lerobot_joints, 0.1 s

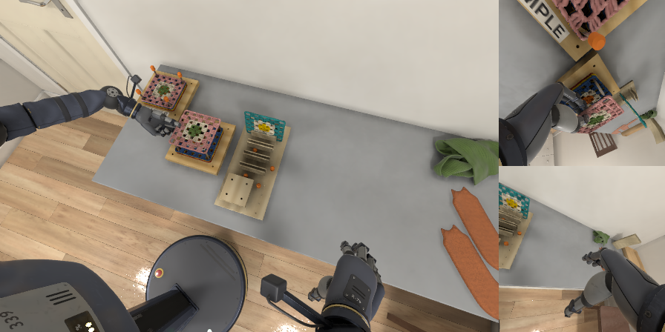R joints 52 74 -51 139 53 -81 61, 431 -263 307, 0 0 -100, 100 0 0, 96, tips 15 -12 123, 21 106 124, 4 106 125, -13 107 122, -28 104 102. L joints 15 64 -41 75 132 -53 80, 488 351 107, 39 -92 -1, -1 -1 100, 1, tips 15 -37 124, 23 -54 125, 5 -53 125, -10 -43 56, -22 -42 51. Torso joints 789. Base. Camera 368 -139 794, 23 27 -93, 67 -74 -5
{"right_j1.pos": 52.4, "right_j2.pos": 73.7, "right_j3.pos": -50.7, "right_j4.pos": 138.9, "right_j5.pos": 53.4, "right_j6.pos": -81.1, "right_j7.pos": 61.3, "right_grip.pos": 100, "right_thumb_x.pos": 15.0, "right_thumb_y.pos": -11.9, "right_thumb_z.pos": 123.1, "right_index_x.pos": 21.1, "right_index_y.pos": 105.6, "right_index_z.pos": 124.2, "right_middle_x.pos": 4.0, "right_middle_y.pos": 106.2, "right_middle_z.pos": 125.3, "right_ring_x.pos": -12.5, "right_ring_y.pos": 106.7, "right_ring_z.pos": 121.6, "right_little_x.pos": -28.2, "right_little_y.pos": 104.3, "right_little_z.pos": 102.2, "left_j1.pos": 15.1, "left_j2.pos": 64.4, "left_j3.pos": -40.9, "left_j4.pos": 75.2, "left_j5.pos": 132.0, "left_j6.pos": -53.2, "left_j7.pos": 79.8, "left_grip.pos": 1, "left_thumb_x.pos": 14.6, "left_thumb_y.pos": -37.2, "left_thumb_z.pos": 124.0, "left_index_x.pos": 23.2, "left_index_y.pos": -53.8, "left_index_z.pos": 125.4, "left_middle_x.pos": 5.3, "left_middle_y.pos": -53.2, "left_middle_z.pos": 125.1, "left_ring_x.pos": -9.9, "left_ring_y.pos": -43.0, "left_ring_z.pos": 55.9, "left_little_x.pos": -21.9, "left_little_y.pos": -41.8, "left_little_z.pos": 51.0, "t1.pos": 788.9, "forward.pos": 0.0, "left.pos": 0.0, "turn_left.pos": 0.0}

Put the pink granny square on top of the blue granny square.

{"right_j1.pos": 52.5, "right_j2.pos": 73.8, "right_j3.pos": -50.6, "right_j4.pos": 139.0, "right_j5.pos": 53.6, "right_j6.pos": -81.1, "right_j7.pos": 61.3, "right_grip.pos": 100, "right_thumb_x.pos": 14.9, "right_thumb_y.pos": -11.9, "right_thumb_z.pos": 123.1, "right_index_x.pos": 21.1, "right_index_y.pos": 105.6, "right_index_z.pos": 124.3, "right_middle_x.pos": 3.9, "right_middle_y.pos": 106.2, "right_middle_z.pos": 125.3, "right_ring_x.pos": -12.6, "right_ring_y.pos": 106.7, "right_ring_z.pos": 121.6, "right_little_x.pos": -28.2, "right_little_y.pos": 104.3, "right_little_z.pos": 102.2, "left_j1.pos": 17.7, "left_j2.pos": 64.2, "left_j3.pos": -45.1, "left_j4.pos": 74.7, "left_j5.pos": 129.0, "left_j6.pos": -51.1, "left_j7.pos": 80.3, "left_grip.pos": 0, "left_thumb_x.pos": 15.2, "left_thumb_y.pos": -54.2, "left_thumb_z.pos": 117.5, "left_index_x.pos": 21.6, "left_index_y.pos": -45.5, "left_index_z.pos": 121.5, "left_middle_x.pos": 5.2, "left_middle_y.pos": -44.2, "left_middle_z.pos": 120.6, "left_ring_x.pos": -10.2, "left_ring_y.pos": -42.4, "left_ring_z.pos": 56.1, "left_little_x.pos": -21.4, "left_little_y.pos": -41.4, "left_little_z.pos": 50.9, "t1.pos": 788.0, "forward.pos": 0.1, "left.pos": 0.0, "turn_left.pos": 0.0}
